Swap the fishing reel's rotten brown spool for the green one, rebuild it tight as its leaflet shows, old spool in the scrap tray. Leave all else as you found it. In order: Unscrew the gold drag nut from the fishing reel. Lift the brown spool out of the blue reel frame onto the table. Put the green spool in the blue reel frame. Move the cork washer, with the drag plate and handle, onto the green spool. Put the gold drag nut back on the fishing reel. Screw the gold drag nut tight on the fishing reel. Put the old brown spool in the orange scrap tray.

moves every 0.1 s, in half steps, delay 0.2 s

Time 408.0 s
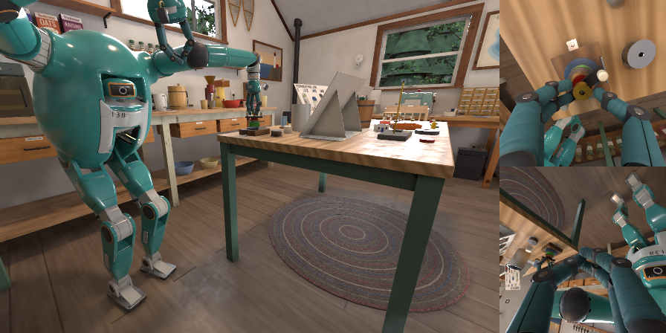C517 R450468413504584554402513487000t500496644i512503646m488503646e389453352 L504513518500600500553500415031t500525645i512477646m488477646e450457466

L500500500498398500500
L500502500498398500500t500496500i500503500m500503500
L500498500498396498500i500504500m500504500e498494498
L500498500500402498500t500496500
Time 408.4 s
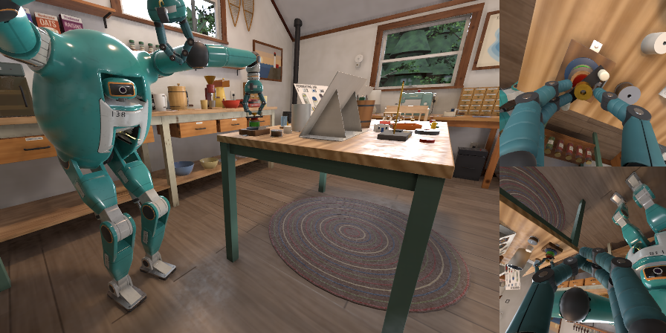C517 R450468413504584554402513487000t500496644i512503646m488503646e388453352 L504513518500600500599500487031t500525645i512477646m488477646e450457466

L500500500500440500500t500501500i500504500m500504500
L500502500500480500500t500501500i500504500m500504500
Li500504500m500504500
Li500504500m500504500
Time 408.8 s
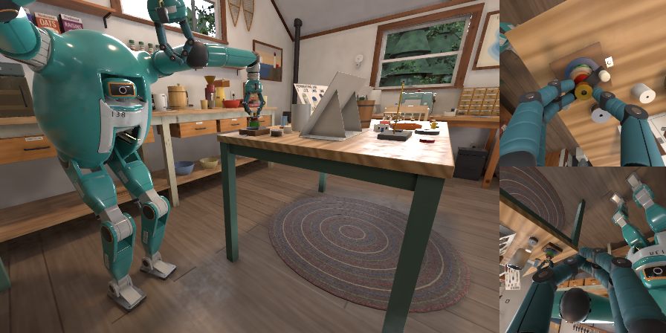C517 R450468413504584554402513487000t500496644i512503646m488503646e389453352 L504513518500600500591500541025t500522645i512480646m488480646e450456466

Li500504500m500504500
Li500504500m500504500
Li500499500m500504500
Lm500504500
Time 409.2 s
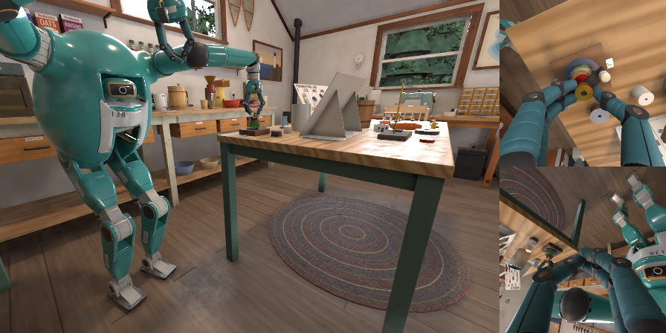C517 R450468413504584554402513487000t500496644i512503646m488503646e388453352 L504513518500600500590500543021t500523645i512484646m488485646e450457466

Lt500499500i500501500m500501500
Lt500494499i500505499m500503499
Lt500492498i500507498m500505498
Lt500494498m500504498
Lt500494498m500505498
Lt500493498i500507498m500506498
hold
Lt500492497i500508497m500507497
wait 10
L500498502500544500500
L500498502500588502500e502496502
